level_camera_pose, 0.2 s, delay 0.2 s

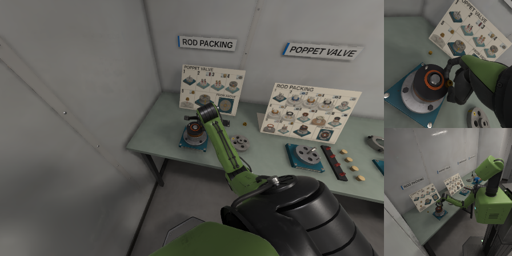R 54 528 475, 0 100 0, 10 0 100, 5, tips 6 32 106, 29 60 108, 7 44 72, -10 41 64. Base. Head -26 49. Camera 638, 0 75 66, 100 0 0
R514632369500600500510500600005t500500500i500500500m500500500r500500500 B500500500 E500500

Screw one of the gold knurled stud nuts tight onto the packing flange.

R514632369500600500510500600000t509510498i494490496m500500499
